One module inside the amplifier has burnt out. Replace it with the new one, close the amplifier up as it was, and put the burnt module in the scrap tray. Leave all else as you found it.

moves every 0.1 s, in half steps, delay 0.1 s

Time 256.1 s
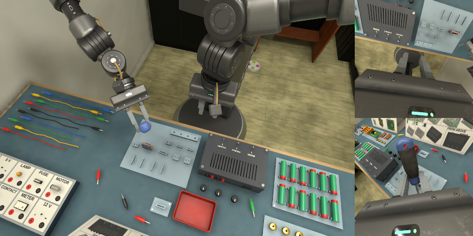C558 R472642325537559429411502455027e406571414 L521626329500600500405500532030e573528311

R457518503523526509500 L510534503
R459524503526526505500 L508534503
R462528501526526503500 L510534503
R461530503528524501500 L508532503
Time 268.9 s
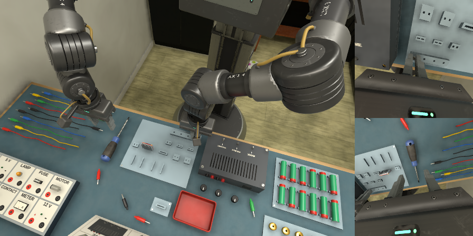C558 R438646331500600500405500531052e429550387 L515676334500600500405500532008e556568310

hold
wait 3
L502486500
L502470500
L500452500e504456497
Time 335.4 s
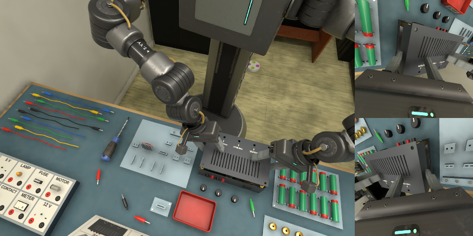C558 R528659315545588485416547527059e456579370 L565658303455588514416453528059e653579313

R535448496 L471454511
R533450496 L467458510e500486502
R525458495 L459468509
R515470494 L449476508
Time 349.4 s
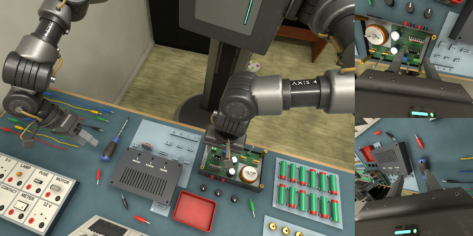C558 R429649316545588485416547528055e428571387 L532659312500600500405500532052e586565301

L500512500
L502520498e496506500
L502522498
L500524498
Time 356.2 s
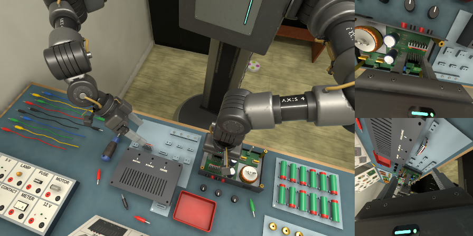C558 R472645323560578483478537590095e417581396 L532671311500600500405500531039e585573301

R556494507517528490504
R556494507517528490500
R558496505516526488503
R559500499514522488500
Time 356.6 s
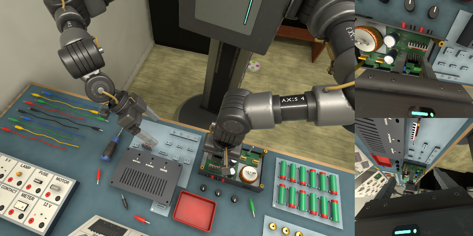C558 R483644325562576480498527596102e417586397 L532671311500600500405500531039e585573301

R561510495514520488500e516528486
R565518492514516486500e520528480
R568522490514516486504e525534479
R568524488514516486500
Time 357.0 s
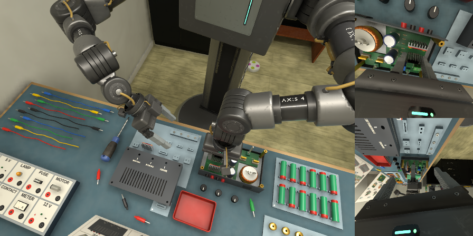C558 R494645324565572478512519598102e420592394 L532671311500600500405500531039e585573301

R566522484512516487500
R566522484512514487500
R566522484512514487504
R566526484512514487500
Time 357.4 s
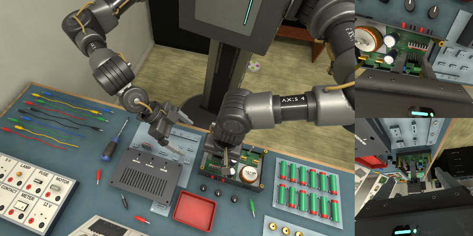C558 R508650320570567478524507597110e426600390 L532671311500600500405500531039e585573301

R563528481509512489500
R550528484505508493500
R538530488502504498500
R527524491
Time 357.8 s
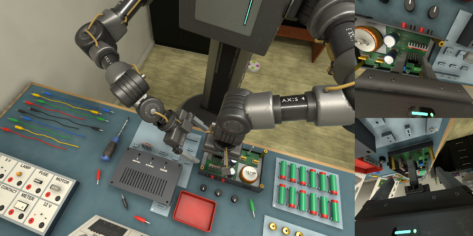C558 R519655317573564477531500595110e434607385 L532671311500600500405500531039e585573301

R521520494
R510512497
hold
hold
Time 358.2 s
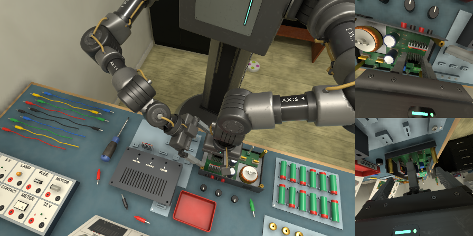C558 R523659316573564476531500595110e438610384 L532671311500600500405500531039e585573301

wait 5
R502502500
R504504500
R508508499
R510510499
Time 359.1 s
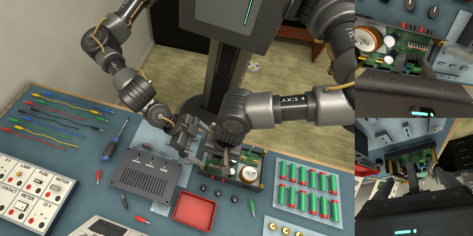C558 R523660316573564476531500595110e438610384 L532671311500600500405500531039e585573301

R508512499
R506510499
R502508498
R500504500
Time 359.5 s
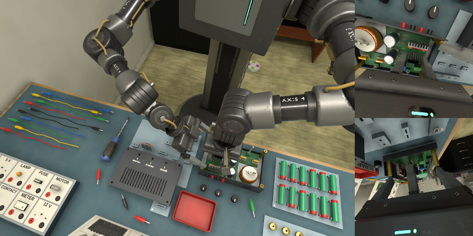C558 R525662315573564476531500595110e439611383 L532671311500600500405500531039e585573301

R498506502
R496506503502500502500
R494512503503500504500
R493518505505500507500
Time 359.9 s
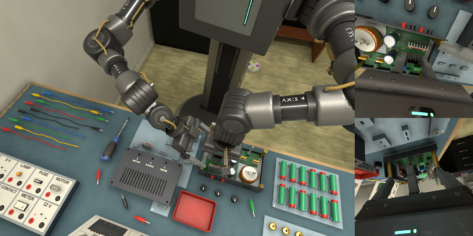C558 R524663316572565476531500595110e439612383 L532671311500600500405500531039e585573301

R493522505505500507500
R491528505505500507500
R489530505
R489532505
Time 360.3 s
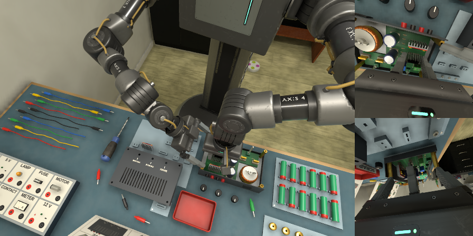C558 R524663316571566477531500595110e439611383 L532671311499600500405499531039e585573301

R500522502503500504500
hold
R506514501
hold
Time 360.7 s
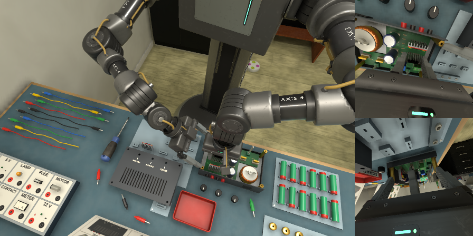C558 R522665317570568477532499595110e439611383 L532671311500600500405500531039e585573301

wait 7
L502500500
L502498500
L502496500
L502492500
L502488500
L502486500
L502484500
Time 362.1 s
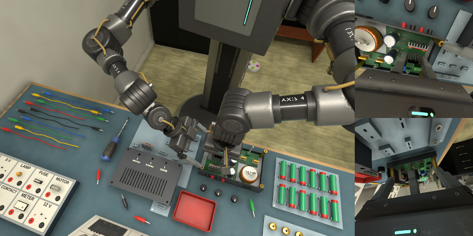C558 R522665317570568477532499595110e439611383 L532671311500600500405500531039e585573301

L502484500
L502484500
hold
L500500500
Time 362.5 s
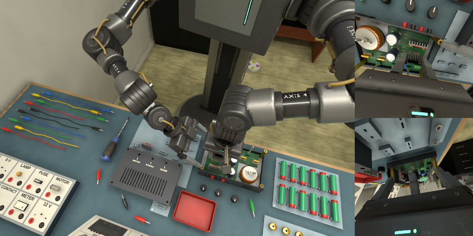C558 R522665317570568477532499595110e439611383 L533668311500600500405500531039e586571301

hold
hold
L500500498
hold
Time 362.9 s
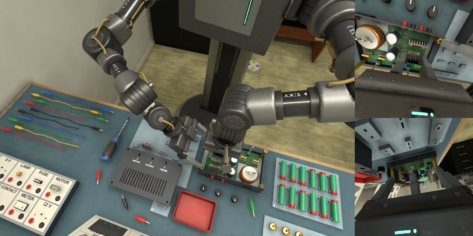C558 R522665317570568477532499595110e439611383 L532668311500600500405500531039e586571301

hold
hold
hold
L502502496
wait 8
R498504502502500500500 L500488498
R487496505500500496500 L502474498
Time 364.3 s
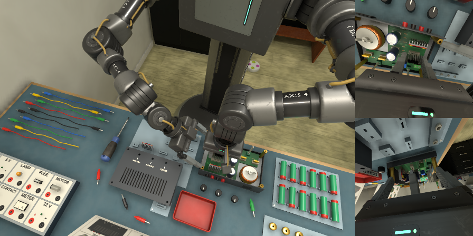C558 R522665317570568477532499595110e439611383 L533668311500600500405500531039e586571301

R473480507497500494500 L502456498
R463464510495500493500 L500448500e505458507
R454462513497500496500 L495446495
R452466514 L489452489498502500500
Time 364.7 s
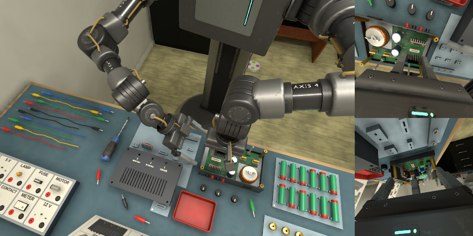C558 R516661318572565476532500595110e434611387 L533659310500600500405500531039e587566301

R450468514e461474524 L485466472492502503500
R448468514e461472525 L481480457483500506500
R450470516e463474526 L476494447477498507500
R454472517 L472502444475500507500
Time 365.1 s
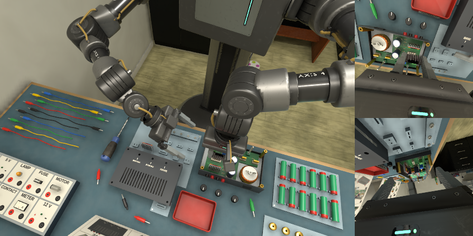C558 R506655321573564476532500595110e426606392 L529653304497600493405500531039e587560303

R452474516 L471506442475500507500
R450480516 L473506442475500507500
R447486518 L473506440475500507500
R446492518 L473504440475500507500
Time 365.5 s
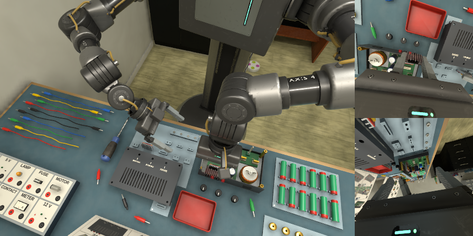C558 R497650325573564476532500595110e420603397 L524654293493597477405500531039e584561303

R442494517 L473504440475500509500
R442498517 L473504440475500509500
R441498519 L471504440475500509500e484508502
R443500521 L471502440475500507500
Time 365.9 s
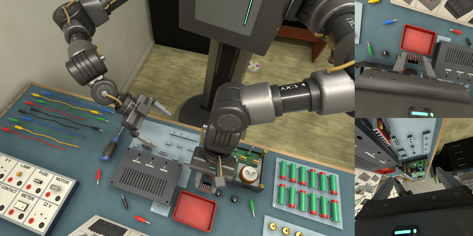C558 R487649328573564476532500595110e414601403 L519655283488592463405500531039e581563303

R445498522 L473502442475502507500
R447498520 L476508449477502507500
R447496518 L482520462479500508500
R447496518 L489534476479500508500
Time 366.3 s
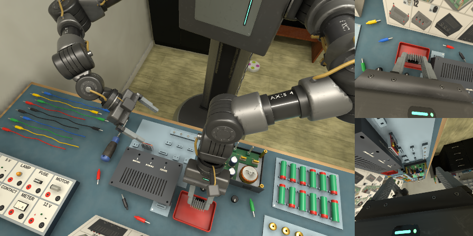C558 R475648332573564476532500595110e409599410 L513656270483583447405500532039e577566303

R443496519 L493546489481500508500
R439496519e483480528 L497554494481500506500
R442498517e485480524 L498550496485500504500
R444498517e485482522 L498542498487500505500e496544498
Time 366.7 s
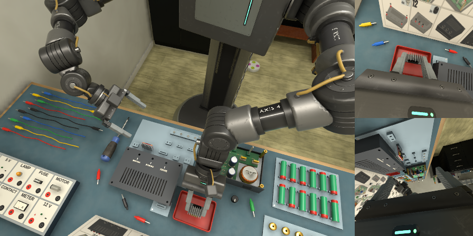C558 R463648336573564476532500595110e406597415 L511666268479575437405500531039e575574303

R446498518 L500530500490500503500e502542496
R444494517 L500522500494500503500e508536497
R448494516 L500512498496500502500
R458500515
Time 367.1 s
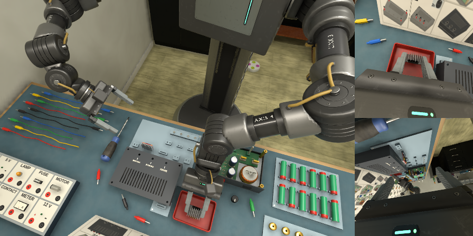C558 R454647339573564476532500595110e403593420 L511671268478571433405500531039e575582303

R469496508
R479498506
R488498503
R496500502
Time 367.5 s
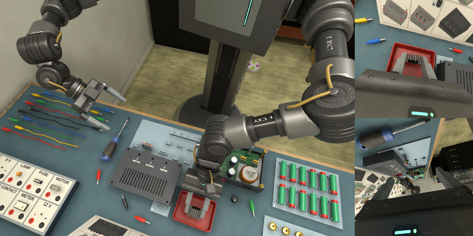C558 R446647342573564476532500595110e402592422 L511672267478571433405500531039e575583303

hold
hold
hold
hold
L500498502
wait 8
L500502502
L500506502
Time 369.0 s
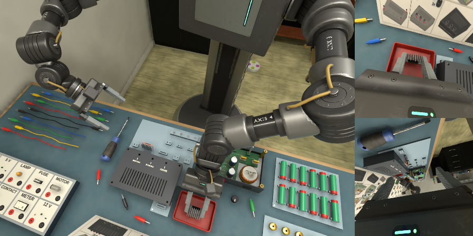C558 R446647342573564476531500595110e402592422 L511672268478571433405500531039e575583303

L500508500
L500510500
L500510500
L500508502
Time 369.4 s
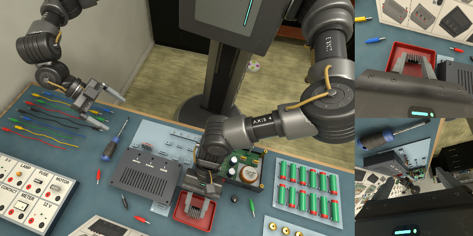C558 R446647342573564476532500595110e402592422 L511673268478571433405500531039e574584303

hold
L500500502
hold
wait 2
L500500500500500500519
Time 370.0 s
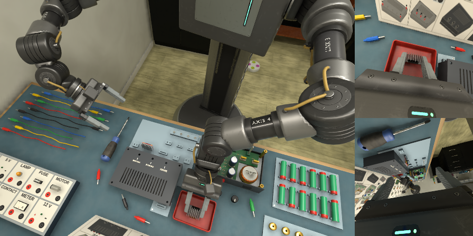C558 R446647342573564476532500595110e402592422 L511674268478571433405500531039e574585303

hold
hold
hold
hold
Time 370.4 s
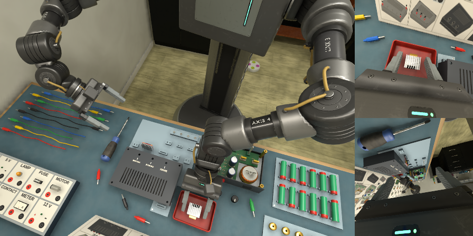C558 R446647342573564476532500595110e402592422 L511674268478571433405500531058e574585303

hold
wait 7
L503490506504500498500
L505478513506500499500
L508462521510500497500
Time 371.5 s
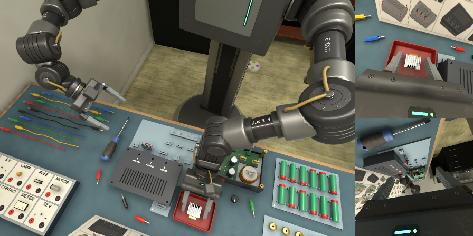C558 R446647342573564476532500595110e402592422 L511674268478571433405500531058e574584303

L509454525515500496500
L509450527517500494500
L507454529519500494500
L496462532519500494500
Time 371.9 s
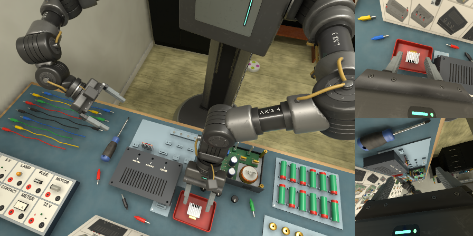C558 R446647342573564476531500595110e402592422 L513665273480577440405500531058e577577302

L484470534519500494503
L473482543519500492500
L466490548519500492500
L464492550519500494497
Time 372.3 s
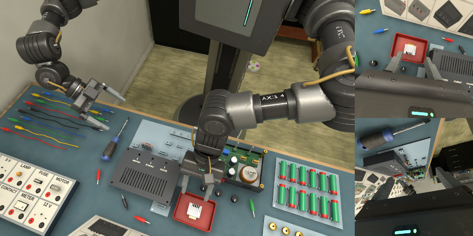C558 R446647342573565476531500595110e402592422 L510659280483585450405500532058e574571303

L460490548519500494494
L460490546519500494500e453486519
L460492548519500494500
L460492550519498494500
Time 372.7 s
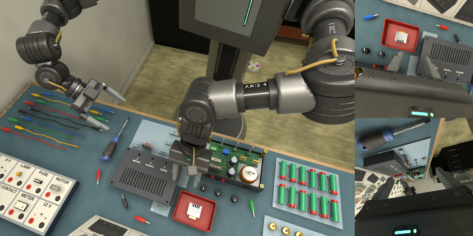C558 R446647342573565476532500595110e402591422 L504658288487591460405500532055e566570307

L460494552519500494500
L458494549519500494500e451488526
L458492549521500494503e450480530
L458492545519500494500e450482532
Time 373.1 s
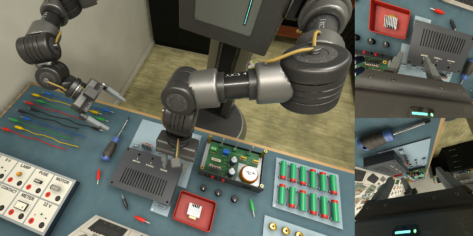C558 R446647342573564476531500595110e402591422 L495656299491596474405500531055e557568311

L460494546519500494500e452488532
L459496543517500494494e452490534
L459498541515500496500e451496536
L457504539512500497500e451506536
